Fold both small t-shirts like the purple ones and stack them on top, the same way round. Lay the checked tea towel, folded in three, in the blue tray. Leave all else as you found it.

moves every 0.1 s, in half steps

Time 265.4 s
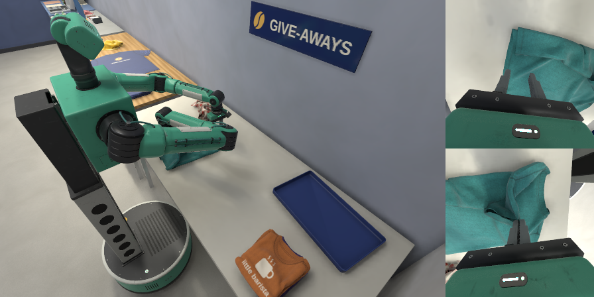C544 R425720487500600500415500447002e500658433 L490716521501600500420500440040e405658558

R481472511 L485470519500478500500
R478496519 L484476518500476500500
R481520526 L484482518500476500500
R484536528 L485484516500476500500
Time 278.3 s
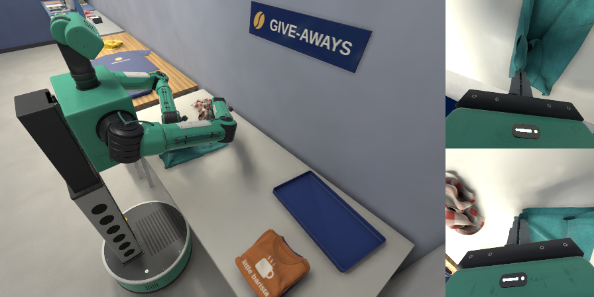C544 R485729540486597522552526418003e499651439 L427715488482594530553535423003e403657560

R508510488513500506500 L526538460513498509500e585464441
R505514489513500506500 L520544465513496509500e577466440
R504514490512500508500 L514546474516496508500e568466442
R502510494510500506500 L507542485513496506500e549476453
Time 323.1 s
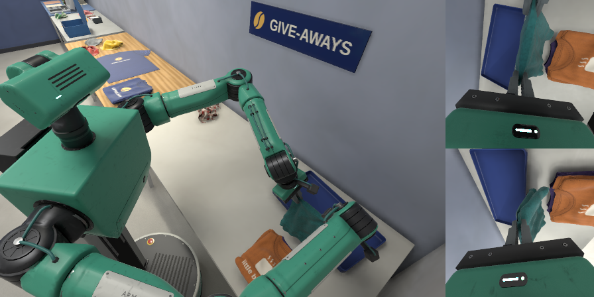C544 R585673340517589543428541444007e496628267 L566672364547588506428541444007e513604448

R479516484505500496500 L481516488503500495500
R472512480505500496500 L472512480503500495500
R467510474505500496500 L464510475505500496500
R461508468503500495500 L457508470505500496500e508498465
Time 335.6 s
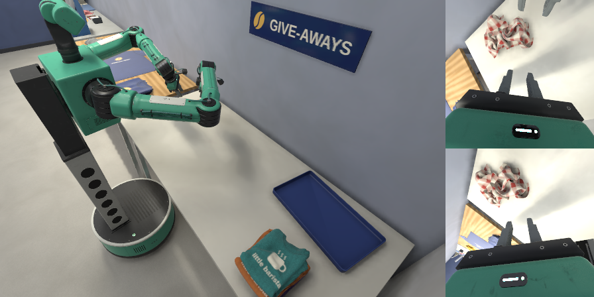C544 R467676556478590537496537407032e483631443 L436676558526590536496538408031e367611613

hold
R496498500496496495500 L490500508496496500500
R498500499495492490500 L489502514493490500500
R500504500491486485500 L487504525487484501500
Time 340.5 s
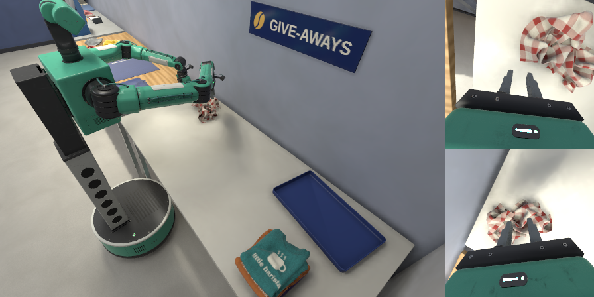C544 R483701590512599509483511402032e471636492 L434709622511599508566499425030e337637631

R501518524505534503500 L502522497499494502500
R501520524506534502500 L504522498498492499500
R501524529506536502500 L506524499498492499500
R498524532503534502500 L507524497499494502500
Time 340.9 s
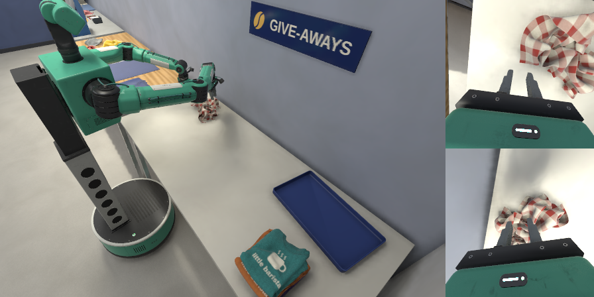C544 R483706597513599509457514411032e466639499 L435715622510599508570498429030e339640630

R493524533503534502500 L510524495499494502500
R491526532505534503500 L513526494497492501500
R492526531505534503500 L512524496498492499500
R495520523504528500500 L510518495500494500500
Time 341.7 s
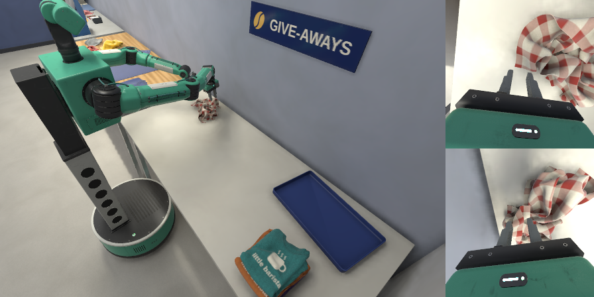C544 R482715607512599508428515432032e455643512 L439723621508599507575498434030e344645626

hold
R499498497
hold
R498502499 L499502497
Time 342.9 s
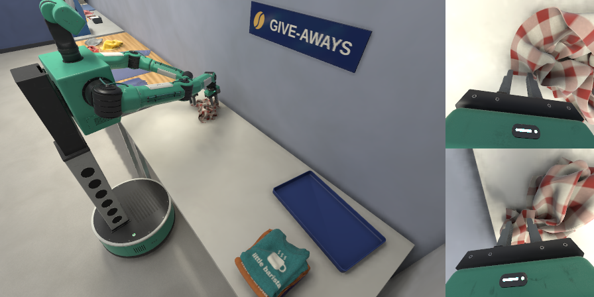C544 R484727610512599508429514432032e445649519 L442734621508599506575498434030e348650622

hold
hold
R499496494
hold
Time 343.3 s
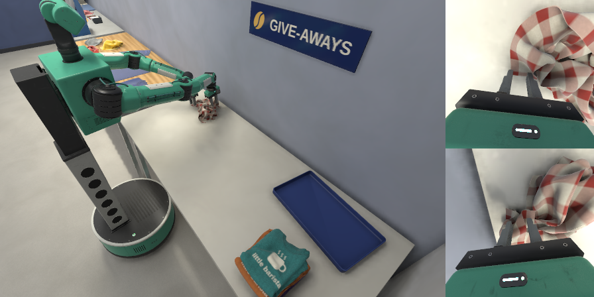C544 R484728610512599508429515431032e444649520 L442734621509599507575498434030e349650622

hold
R497500493 L499500497
R497502493 L499502497
R497506493 L499504497
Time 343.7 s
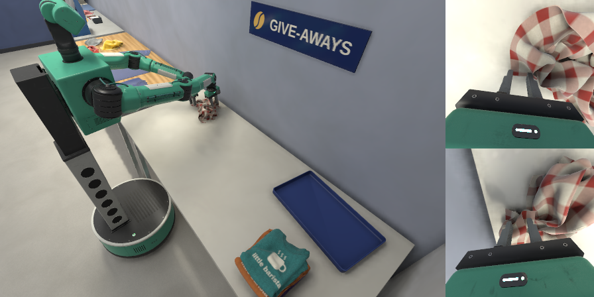C544 R484729610512599509429515431032e443649520 L442735621509599507575498434030e349650622

R497508493 L498504499
R497510493 L497506498
R494510494 L498506496
R494510494 L499504497
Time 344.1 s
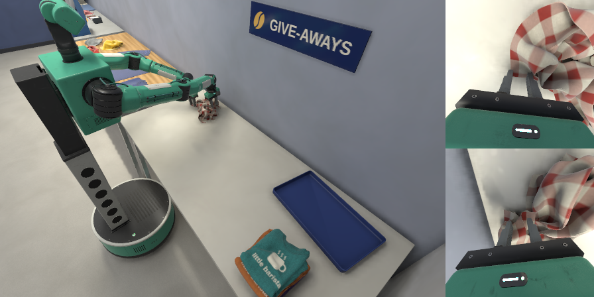C544 R483732610512599508429515431032e441651522 L442737621509599507575498434030e349651621

R497508493 L501504498
R495506492 L498502499
R495504492 L498502499
hold
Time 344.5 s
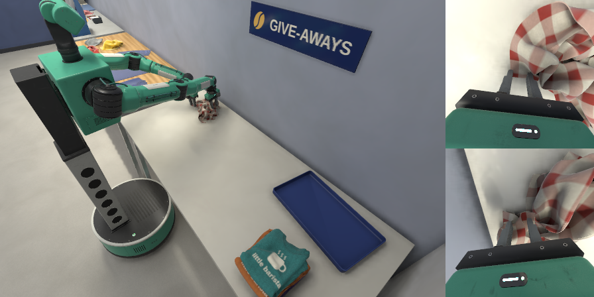C544 R484734610512599509429515432032e437651525 L442737621509599507575498434030e349652621

hold
hold
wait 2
R495496492501500498492 L498502499500500500492
hold
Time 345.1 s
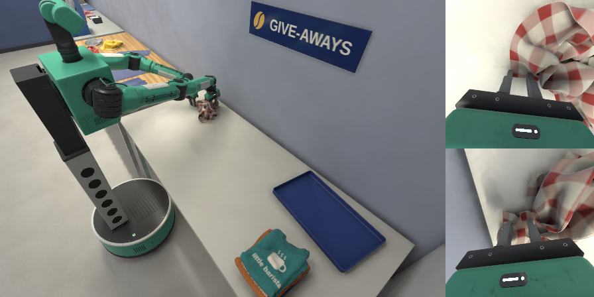C544 R483733610513599509429515432031e438652524 L442737621508599507575498434028e349652621

hold
R497496493502500501492 L498502499500500500492
L498502499
R497496493500500500493 L498502499500500500494
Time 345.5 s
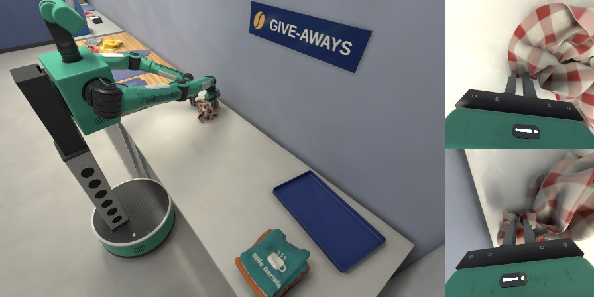C544 R484734610513599509429516432016e439652523 L442737621508599507575498434014e349652621

hold
R494496494500500500497 L498502499500500500497
hold
R498496492500500500497 L499502497
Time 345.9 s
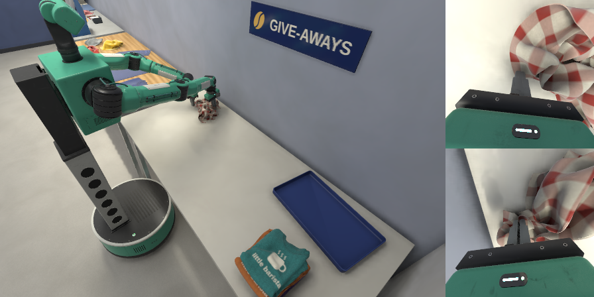C544 R483734610513599509429515432003e438652524 L442737621508599507575498434000e349652621

hold
hold
hold
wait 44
L499498497497500501534
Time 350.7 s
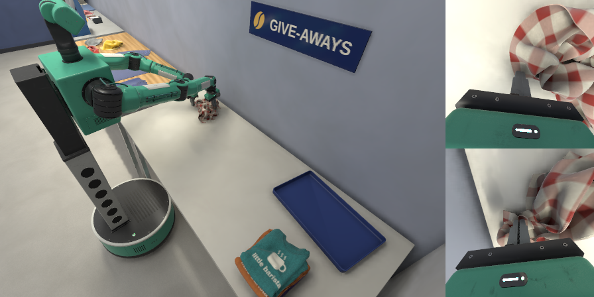C544 R484734610513599509429515431002e438652524 L442737621508599507575498434000e349652621

L499494497496500502500
L499490497497500505500
L499486497497500505500
L499486497497500505500
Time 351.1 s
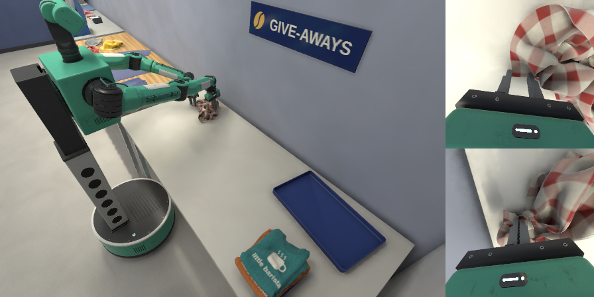C544 R484734610513599509429515431002e438652524 L442736621505600504575499434034e351651620

L498488499497500505500
L499492497
hold
hold
L498500499
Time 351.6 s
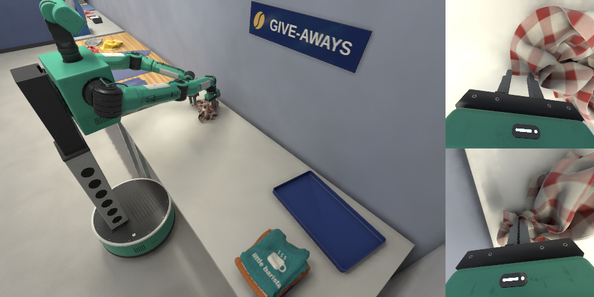C544 R484734610513599509429515431002e438652524 L442735621503600502575499434034e351651620

L501504498
L501508498499500502500
L501508498498500503500
L503508499
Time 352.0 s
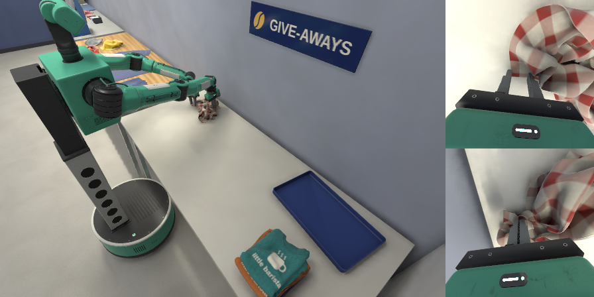C544 R484734610513599509429515431002e438652524 L443736621502600501575500434034e353652619

L503510499499500502500
L501508498499500502500
L499508497499500502500
L499510497
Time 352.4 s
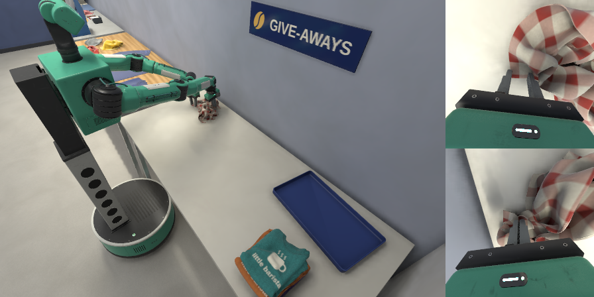C544 R483733610513599509429515431002e438652524 L443737621501600500575499434034e354653617

hold
hold
L497508498501500503492
hold
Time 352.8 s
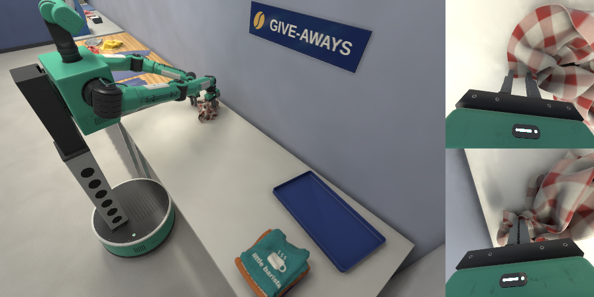C544 R484734610513599509429515431002e438652524 L444737621501600500575499434026e354653617

L497508498501500503492
hold
L496510500502500501492
hold
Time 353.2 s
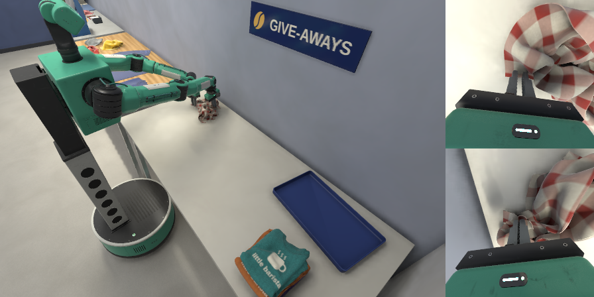C544 R484734610513599509429515431002e438652524 L444737621502600500575499434010e354653617

L493508500501500503496
hold
L496510500501500503497
hold
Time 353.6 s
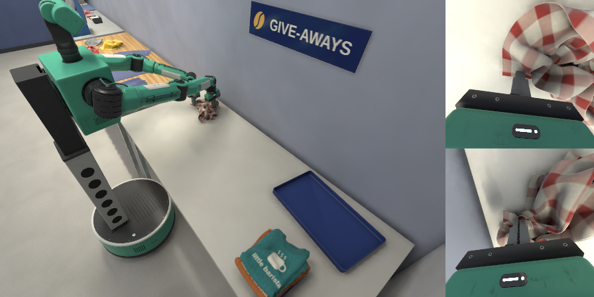C544 R484734610513599509429515431002e438652524 L444737621501600500575499434000e354653617

hold
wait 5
L494502498
L494496498
L496490500
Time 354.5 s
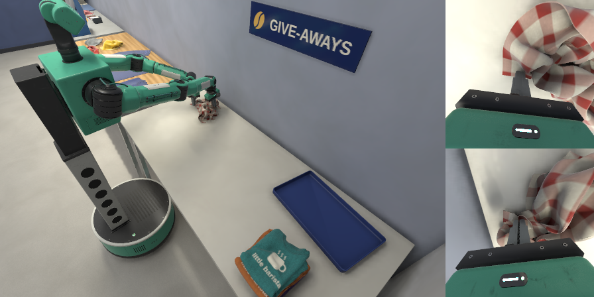C544 R484734610513599509429515431002e438652524 L443737621500600500575500434000e354653617

L496484500
hold
L498492499
hold
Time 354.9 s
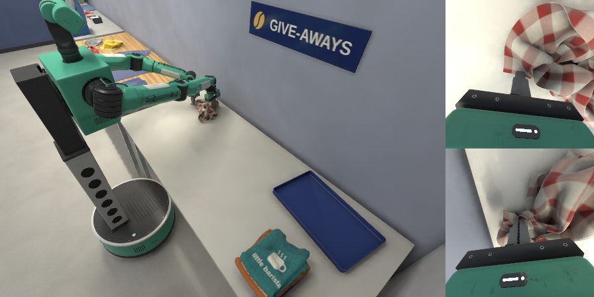C544 R484734610513599509429515431002e438652524 L443735622500600500575500434000e354652618

hold
L496494502500500500540
L494488506500500500540e502492501
L495486508500500500529e502490501
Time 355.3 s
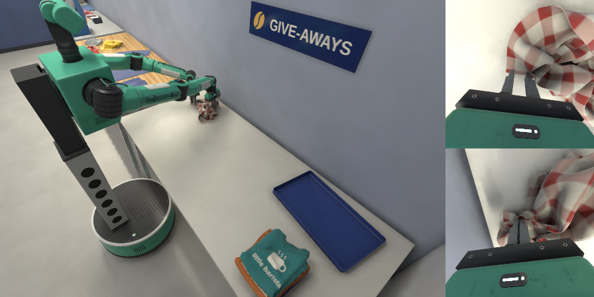C544 R484734610513599509429515431002e438652524 L443734622500600500575500434034e353651619

L496486510
L495488511
L494488510
L496492507
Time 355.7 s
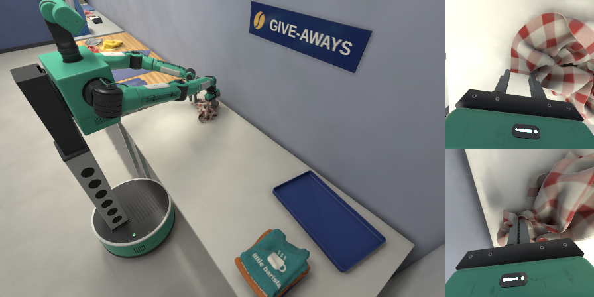C544 R484734610513599509429515431002e438652524 L442732625500600500575500434041e352649620

hold
hold
hold
hold
hold
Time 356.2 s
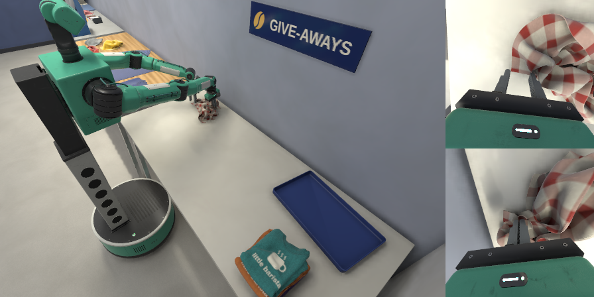C544 R484734610513599509429515431002e438652524 L442732626500600500575500434041e352649620

L498496499500508500505
L498494499500516500500
L498492503501526498497
L498490503501534498500
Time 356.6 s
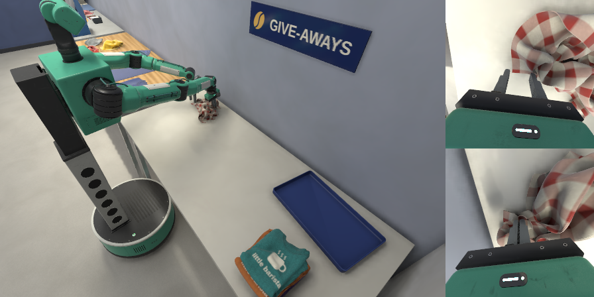C544 R484734610513599509429515431002e438652524 L442731626501600500564499423043e352649620

L500490504502538501500
L500492504502538501500
L500494504500538500500
L498496503500536500500e509496496
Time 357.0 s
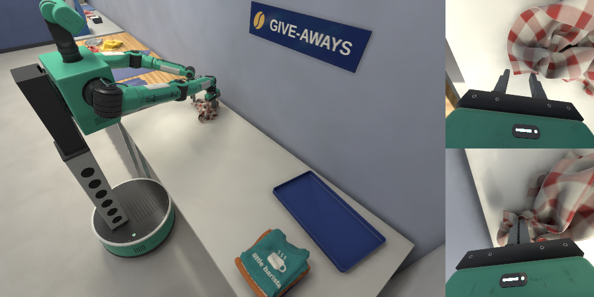C544 R484734610513599509429515431002e438652524 L442729628500600500540500408043e352648621

L498496503500538500500
L500496504500538500500
L501496503500536500500
L500496500500538500500
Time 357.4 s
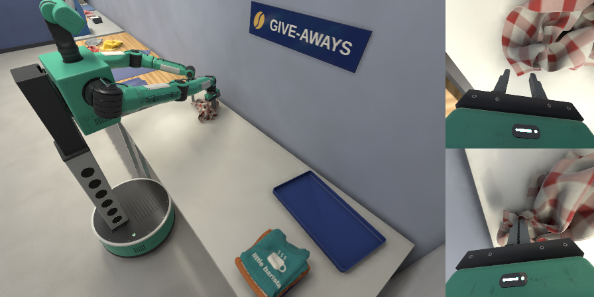C544 R484734610513599509429515431002e438652524 L442729629500600500512500401043e352647621

L500498500500538500500
L501500503500538500500
L503500502501536498500
L503500502503536499500e515498491
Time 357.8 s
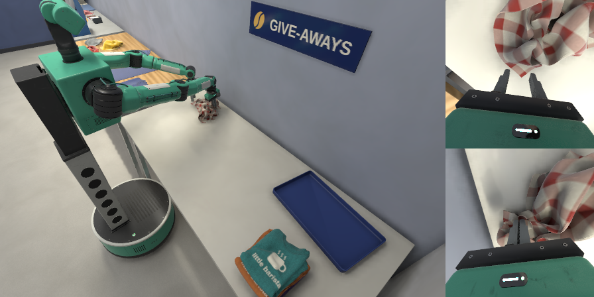C544 R484734610513599509429515431002e438652524 L442730630501600500484500401043e353648620

L501502503502538501500
L501502503500538500500
L500504500500536500500
L500504500500536500500
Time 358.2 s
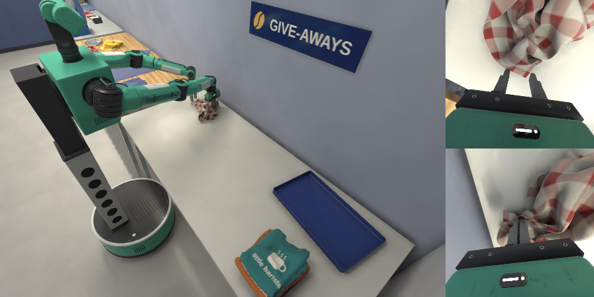C544 R484734610513599509429515431002e438652524 L443731630500600500457500410043e354648619

L500508500500536500500
L500512500500532500500
L499516497500522500500
L499518497501512498500
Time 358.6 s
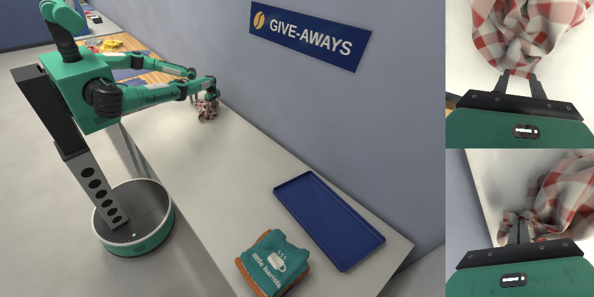C544 R484734610513599509429515431002e438652524 L443734631500600499439500421043e355650618

L499512497503506499500
L499502497
L499496497500500500500
hold
